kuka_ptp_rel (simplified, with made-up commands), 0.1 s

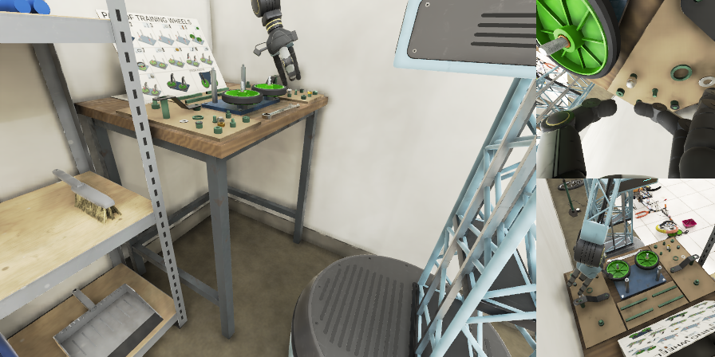R joints 13 53 -26 92 8 64 25, 551 -360 874, -48 4 -88, 38 -89 -25, 25, tips 0 -25 158, 30 123 158, 0 23 160, -30 125 156. Torso joints 529. Base. Camera 146 586 1012, 40 -78 -49, -88 -48 3

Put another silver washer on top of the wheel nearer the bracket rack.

PTP_REL {A1 0.06, A2 0.35, A3 0.09, A4 -0.12, A5 0.09, A6 -0.21, A7 0.03}
GRIP(25.4)
